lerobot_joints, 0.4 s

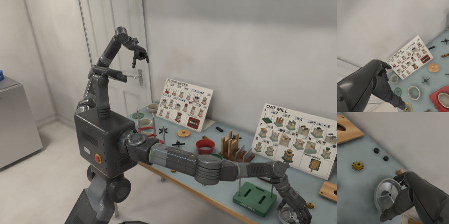R joints 103 81 -119 57 -116 62 -104, 365 -794 41, -5 -1 -100, 4 -100 0, 96, tips 15 -13 123, 21 104 125, 4 102 125, -12 97 122, -28 98 106. L joints 122 40 -58 83 79 -115 39, 467 248 492, 0 0 -100, -100 0 0, 72, tips 15 12 123, 16 -105 124, 6 -43 75, -10 -40 68, -22 -39 62. Torso joints 259. Base. Camera -560 -1044 991, 61 64 -46, 70 -71 -6
{"right_j1.pos": 102.6, "right_j2.pos": 80.5, "right_j3.pos": -119.1, "right_j4.pos": 57.0, "right_j5.pos": -115.9, "right_j6.pos": 62.5, "right_j7.pos": -104.0, "right_grip.pos": 100, "right_thumb_x.pos": 15.1, "right_thumb_y.pos": -13.0, "right_thumb_z.pos": 122.7, "right_index_x.pos": 20.7, "right_index_y.pos": 104.4, "right_index_z.pos": 124.6, "right_middle_x.pos": 4.0, "right_middle_y.pos": 102.5, "right_middle_z.pos": 125.0, "right_ring_x.pos": -12.5, "right_ring_y.pos": 97.4, "right_ring_z.pos": 121.9, "right_little_x.pos": -27.6, "right_little_y.pos": 97.8, "right_little_z.pos": 105.8, "left_j1.pos": 122.3, "left_j2.pos": 40.0, "left_j3.pos": -58.1, "left_j4.pos": 82.8, "left_j5.pos": 79.2, "left_j6.pos": -115.0, "left_j7.pos": 38.6, "left_grip.pos": 75, "left_thumb_x.pos": 15.1, "left_thumb_y.pos": 12.2, "left_thumb_z.pos": 123.0, "left_index_x.pos": 15.6, "left_index_y.pos": -105.3, "left_index_z.pos": 123.9, "left_middle_x.pos": 6.2, "left_middle_y.pos": -43.5, "left_middle_z.pos": 74.8, "left_ring_x.pos": -10.2, "left_ring_y.pos": -39.6, "left_ring_z.pos": 68.1, "left_little_x.pos": -21.8, "left_little_y.pos": -38.7, "left_little_z.pos": 62.0, "t1.pos": 259.2, "forward.pos": 0.0, "left.pos": 0.0, "turn_left.pos": 0.0}

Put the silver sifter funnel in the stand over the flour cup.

{"right_j1.pos": 106.0, "right_j2.pos": 81.8, "right_j3.pos": -117.7, "right_j4.pos": 58.6, "right_j5.pos": -118.0, "right_j6.pos": 66.2, "right_j7.pos": -105.7, "right_grip.pos": 89, "right_thumb_x.pos": 14.8, "right_thumb_y.pos": 7.7, "right_thumb_z.pos": 126.8, "right_index_x.pos": 20.3, "right_index_y.pos": 93.1, "right_index_z.pos": 127.8, "right_middle_x.pos": 4.2, "right_middle_y.pos": 93.9, "right_middle_z.pos": 125.2, "right_ring_x.pos": -12.4, "right_ring_y.pos": 96.5, "right_ring_z.pos": 121.7, "right_little_x.pos": -27.6, "right_little_y.pos": 97.6, "right_little_z.pos": 105.8, "left_j1.pos": 122.7, "left_j2.pos": 43.0, "left_j3.pos": -59.9, "left_j4.pos": 85.6, "left_j5.pos": 81.8, "left_j6.pos": -113.3, "left_j7.pos": 39.8, "left_grip.pos": 56, "left_thumb_x.pos": 15.2, "left_thumb_y.pos": -0.7, "left_thumb_z.pos": 124.3, "left_index_x.pos": 15.4, "left_index_y.pos": -93.2, "left_index_z.pos": 125.2, "left_middle_x.pos": 6.2, "left_middle_y.pos": -43.3, "left_middle_z.pos": 74.5, "left_ring_x.pos": -10.5, "left_ring_y.pos": -41.0, "left_ring_z.pos": 66.6, "left_little_x.pos": -20.8, "left_little_y.pos": -38.7, "left_little_z.pos": 60.0, "t1.pos": 258.9, "forward.pos": -0.2, "left.pos": 0.2, "turn_left.pos": 0.0}
